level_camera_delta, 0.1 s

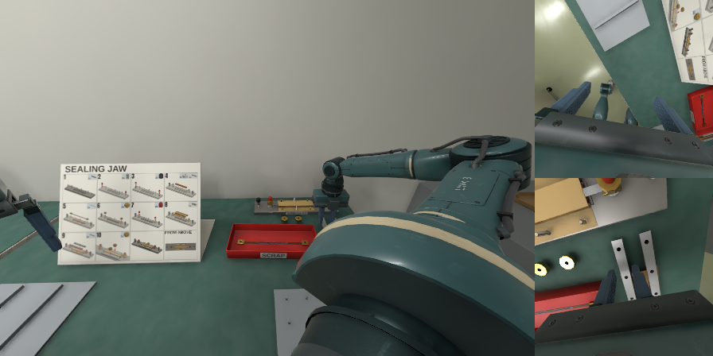R 216 441 509, 1 100 0, 100 -1 0, 28. L -378 222 156, 0 100 0, 63 0 78, 110. Base. Head -51 28. Camera 1310, 0 47 88, 100 0 0

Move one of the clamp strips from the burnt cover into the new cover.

R500512500499499500500 L500500500 B500500500
